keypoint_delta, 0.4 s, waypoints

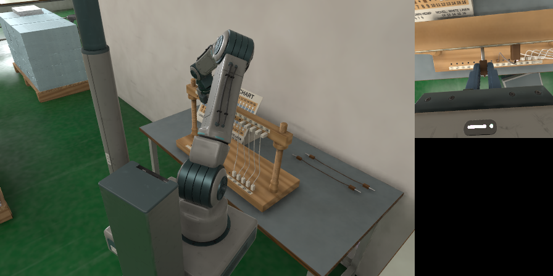R 33 642 1199, 26 94 22, 64 0 -77, 13. Base. Camera 977, 0 55 83, 100 0 0

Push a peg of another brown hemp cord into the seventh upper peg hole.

R507499507509501490492501510 B501500500
